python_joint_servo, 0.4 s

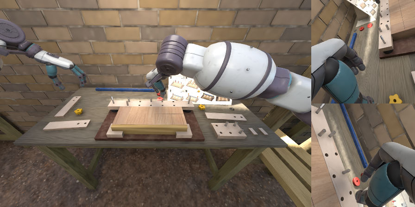R joints 124 29 -76 116 52 -83 36, 727 64 148, 30 -21 -93, 73 68 8, 11, tips 21 36 153, 23 80 155, 8 54 93. L joints 107 78 -51 90 111 -82 -42, 690 529 174, 1 0 -100, -57 82 0, 68, tips 21 -14 153, 29 -102 155, 6 -102 155. Torso joints 282. Camera 263 13 426, 79 12 -60, 15 -99 0
right.servo_j([2.157, 0.506, -1.333, 2.026, 0.904, -1.446, 0.623])
right.gripper.move(0.011)
right.move_thumb(0.021, 0.036, 0.153)
right.move_index(0.023, 0.080, 0.155)
right.move_middle(0.008, 0.054, 0.093)
left.servo_j([1.867, 1.365, -0.898, 1.578, 1.941, -1.436, -0.736])
left.gripper.move(0.068)
left.move_thumb(0.021, -0.014, 0.153)
left.move_index(0.029, -0.102, 0.155)
left.move_middle(0.006, -0.102, 0.155)
torso.move(0.282)

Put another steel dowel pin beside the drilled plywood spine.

right.servo_j([2.145, 0.679, -1.290, 2.169, 0.961, -1.445, 0.593])
right.move_index(0.023, 0.079, 0.155)
left.servo_j([1.869, 1.364, -0.897, 1.578, 1.939, -1.438, -0.735])
left.move_thumb(0.021, -0.013, 0.153)
